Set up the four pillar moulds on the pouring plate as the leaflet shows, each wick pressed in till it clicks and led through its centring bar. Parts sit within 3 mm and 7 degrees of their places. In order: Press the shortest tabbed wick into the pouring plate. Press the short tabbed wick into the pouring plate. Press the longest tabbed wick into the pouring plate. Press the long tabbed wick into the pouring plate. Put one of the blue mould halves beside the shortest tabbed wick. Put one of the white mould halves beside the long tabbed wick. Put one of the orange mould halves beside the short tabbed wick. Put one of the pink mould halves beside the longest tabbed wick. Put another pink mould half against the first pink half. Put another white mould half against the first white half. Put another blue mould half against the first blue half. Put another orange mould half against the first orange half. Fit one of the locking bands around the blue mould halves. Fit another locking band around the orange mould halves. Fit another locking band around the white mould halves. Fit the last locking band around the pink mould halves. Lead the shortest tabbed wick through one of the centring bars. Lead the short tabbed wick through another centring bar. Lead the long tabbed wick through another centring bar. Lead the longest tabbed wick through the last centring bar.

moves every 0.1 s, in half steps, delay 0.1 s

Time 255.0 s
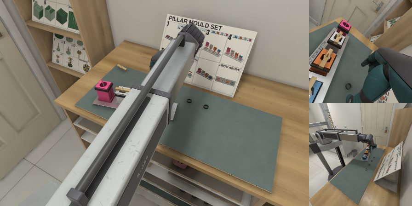C548 R507643423497600500414498550048t515502622i515593621m506536586r491531578l482533570e526594390

R539512508l500500501
R517508503501502498500
hold
R501500498
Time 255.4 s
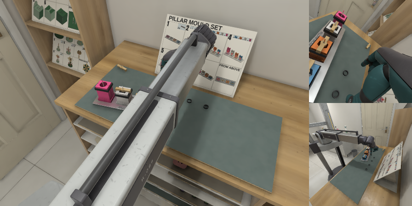C548 R513645425498600500415499553048t515502622i515593621m506536586r491531579l482533570e529595391

R503500499
hold
B499503500
B497509500
B495516500
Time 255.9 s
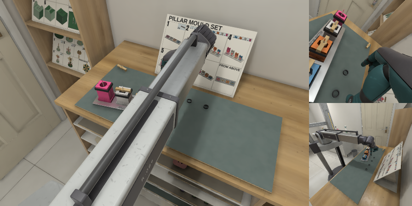C548 R513645425498600500415499553048t515502622i515593621m506536586r491531579l482533570e528595392

B493523501
B491529501
B490535501
B488541501
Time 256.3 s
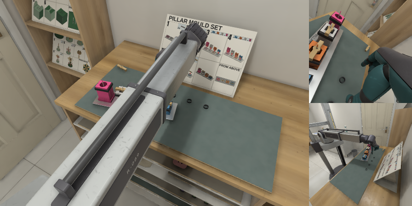C548 R503645431498600500415499553048t515502622i515593621m506536586r491531579l482533570e517595397

B486546501
B485549501
B484552501
B483555501
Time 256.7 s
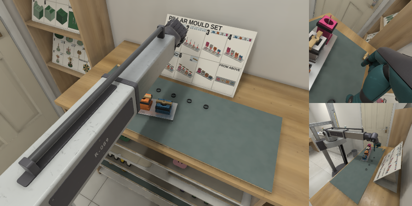C548 R485645440498600500415499552048t515502622i515593621m506536586r491531579l482533570e498595407

B483556501
B483556501
B483556501
B483555501
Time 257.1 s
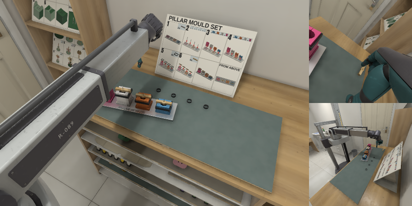C548 R462645451498600500415499552048t515502622i515593621m506536586r491531579l482533570e476595419

B484553501
B484551501
B486546501
B487542501
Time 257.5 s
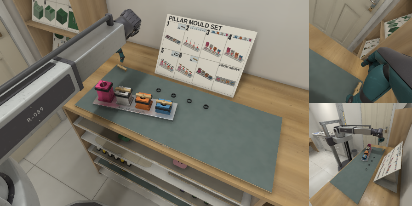C548 R442645462499600500415499552048t515502622i515593621m506536586r491531579l482533570e456595429

B489536501
B490531500
B492525500
B495518500
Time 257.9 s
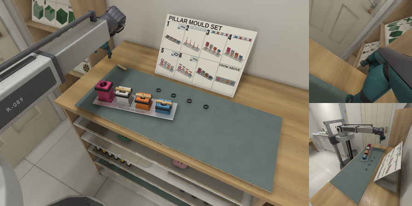C548 R428645469499600500414499552048t515502622i515593621m506536586r491531579l482533570e443595435

B497511501
hold
hold
hold
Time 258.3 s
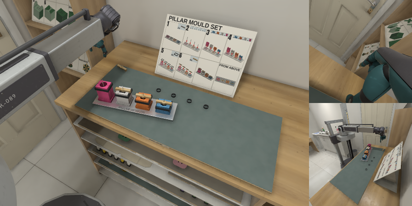C548 R424645471499600500414499552048t515502622i515593621m506536586r491531579l482533570e441595436

hold
R503502502
R519508504500504500500
R538516506500508500500t500498500i500501500
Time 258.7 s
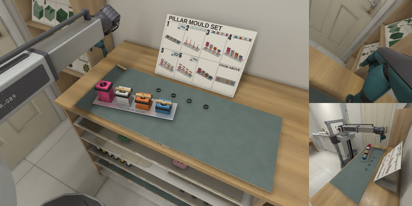C548 R424645471499600500414499552048t515502622i515593621m506536586r491531579l482533570e441596437

R563528511500512500500
R583538515500514500500i500501500
R591548517500514500500i500501500
R585556516501512498500
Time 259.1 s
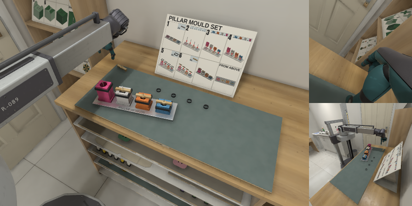C548 R438652473498600500419499559050t515501622i515594621m506536586r491531579l482533570e454603438

R565558512501508498500
R542554508501506498500
R524542502
R512528500
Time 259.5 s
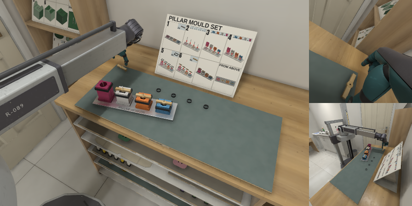C548 R450664476499600500423499564050t515500622i515595621m506536586r491531579l482533570e462612440

R503514499
hold
hold
hold
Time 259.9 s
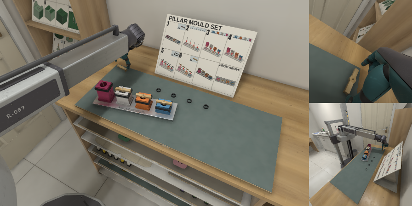C548 R451666476499600500423499564050t515500622i515595621m506536586r491531579l482533570e462614440

hold
hold
R501498498
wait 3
R498510499
R496520500t500502500i500498501
R497524501t500505500i500495501
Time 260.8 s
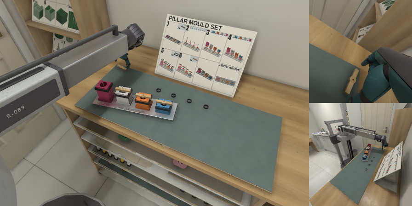C548 R450668476499600500423499564050t515500622i515595621m506536586r491531579l482533570e462615440

R500522500t500508500i500492502
R501518498t500510500i500490502
R501510498t500502500i500498500r500500499
R503504499t500505500i500494501m500499498r500499497l501499498
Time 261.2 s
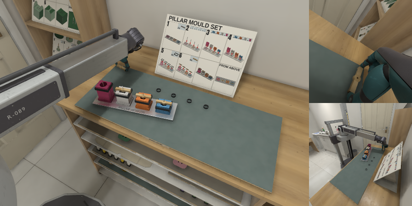C548 R449672476499600500423499564040t515507622i515587623m506536586r491531579l482533570e461619440

Rt501510500i501490501m501498496r500499496l501499496
Rt501511500i501489501m501498496r500499496l502499496
Rt500513499i500487501m500498496r500499496l502499496
Rm500498496r500499496l501499496
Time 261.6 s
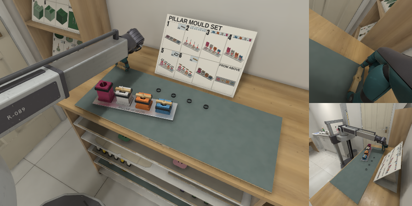C548 R449672476499600500423499564038t515507622i516586623m507535583r491530575l483531566e461619440

Rm500499496r500499496l501499496
Rm500499496r500499496l501499496
Rm500499496r500499496l501500496
R503494499t501513499m500499496r500499496
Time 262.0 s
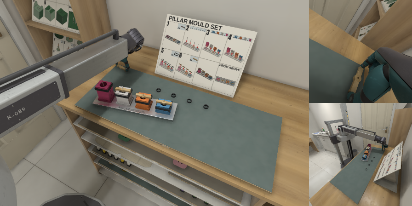C548 R450672476499600500423499564037t515507622i515586623m507533578r492529571l484530561e461619440

R503484499m500499496r500499496
R501472498i501489501m500499496r500500496l500500498
R501466498
R501470498m500500497r500500496l500501499
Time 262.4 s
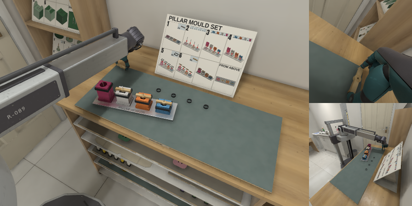C548 R450668476499600500423499564037t515507622i515585623m507532573r492528567l484530557e461615440

R503476499
hold
hold
R500500500
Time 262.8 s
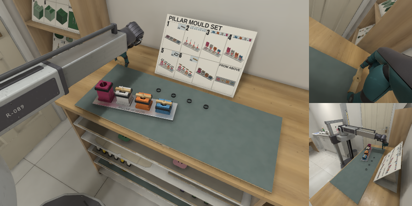C548 R450664476499600500423499564037t515507622i515585623m507532571r492528565l483531556e461612440

hold
hold
hold
R500484484504500498500
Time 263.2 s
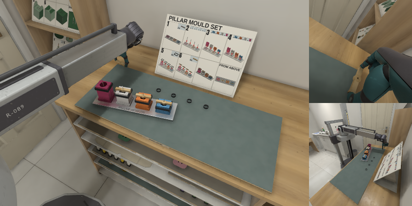C548 R449664476499600500423499564037t515507622i515585623m507532571r492528565l483531556e461612440

R496470466505496496500
R489458434505490496500
R485452409505482496500
R482448391505478496500
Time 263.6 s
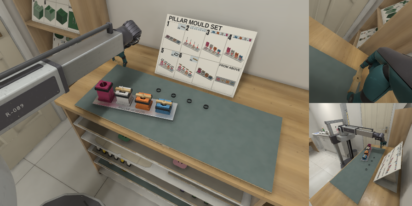C548 R447657464502600504419500558037t515507622i515585623m507532571r492528565l483531556e458605428

R482450386502478497500
R482450386501478498500
R482452386498478499500
R483452389497478501500
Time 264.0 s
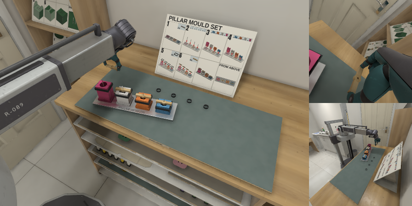C548 R443646441504600507411501545037t515507622i515585623m507532571r492528565l483531556e454596408

R483454396497478501500
R486462407495480501500
R491474423494484503500
R495488449490486506500
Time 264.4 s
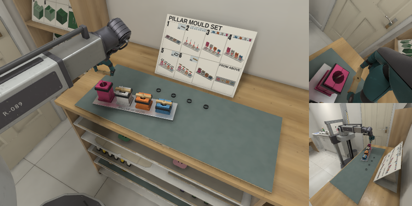C548 R440639422503600506406501533037t515507622i515585623m507532571r492528565l483531556e451589393

R499500469489486507500
R501504487
hold
R503500499497500501500
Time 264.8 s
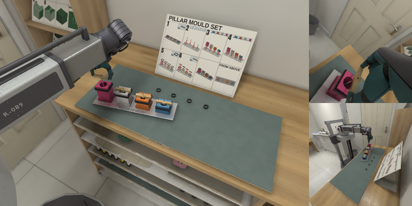C548 R439639417500600501404499527037t515507622i515585623m507532571r492528565l483531556e452590393

hold
hold
R499508502
R496516502502500501500
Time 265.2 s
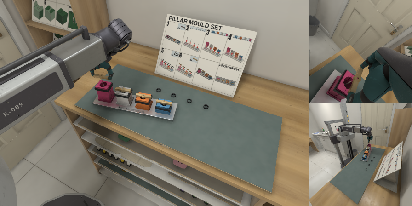C548 R439639418499600500404499527037t515507622i515585623m507532571r492528565l483531556e452590394

R499518502
R503516499
R503518499
R503522499
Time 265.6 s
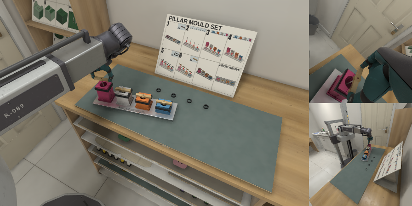C548 R439643418499600501404499527037t515507622i515585623m507532571r492528565l483531556e452593393

R502524501
R503522499
R503516499
R503512499t500510499i500492500
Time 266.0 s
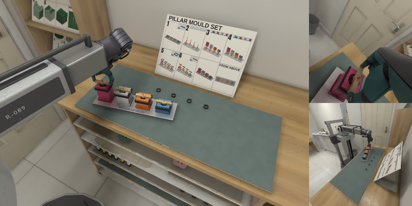C548 R439648418499600501404499527037t515507622i515585623m507532571r492528565l483531556e452597394

R500508500t500503500i500498500r500500499
R500506500t500499500i500501500r500500501l500500501
Rr499500500l499500500
R503502499t500499500i500501500r500500499l500500499
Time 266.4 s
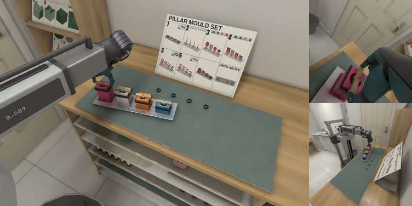C548 R439649418499600501404499527039t515505622i515586623m507532571r492528566l483531556e452598394

Rt500499500i500501500r500500499l501500500
Rt500497500i500503500l501500500
Rt500495500i500506499m500501505r500500503l500499504
Rt500497500m500502509l499500504
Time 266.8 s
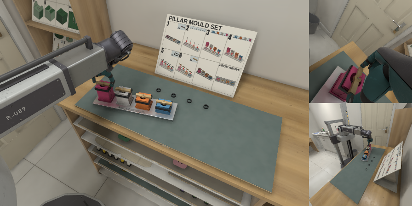C548 R439649418499600501404499527044t515502622i515590622m507532572r492528566l483531556e452598394

Rt500499500m500502511r500502508l499501507
Rt500501500m500503509r500502507l500500508
R503496499m500503507r500502508l500501509
R501476498503502499500t500501500l500501507
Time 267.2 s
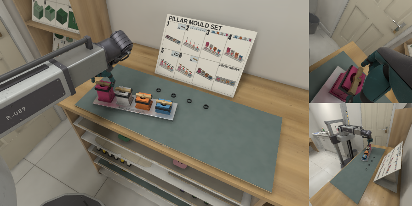C548 R439649418499600501404499527048t515501622i515593621m507535584r492530575l483531566e452598394

R499452495504504498500m500501503l500501505
R490426478507506495500r500501501
R478412458510510494500t500498500i500502500
R467428440511510493500t500495500i500504499
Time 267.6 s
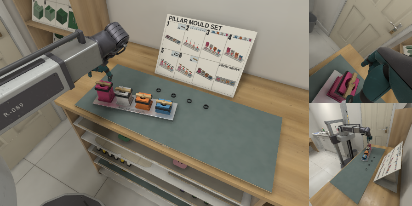C548 R436635414503600506405501531049t515501622i515593621m507536587r492531578l482532570e447586386

R466458435508508493500i500504499
R474488448505504496500
R485502466
R495506485
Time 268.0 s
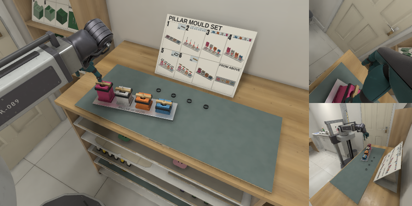C548 R431630403507599510406503535055t515497622i515597620m507536587r492531578l482532570e439582372

R500502496
hold
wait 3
R503502502
hold
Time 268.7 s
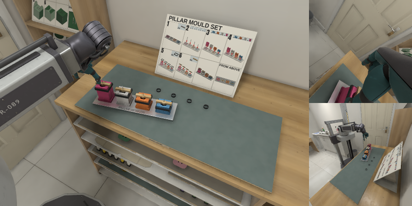C548 R430630402506599510406502535055t515497622i515597620m507536587r492531578l482532570e439582372

hold
hold
hold
hold
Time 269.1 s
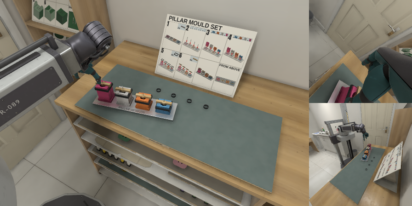C548 R430631403506599510406502535055t515497622i515597620m507536587r492531578l482532570e439582372

hold
hold
hold
hold
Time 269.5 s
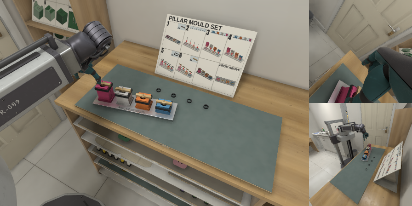C548 R430631403506599510406502535055t515497622i515597620m507536587r492531578l482532570e439582372

done
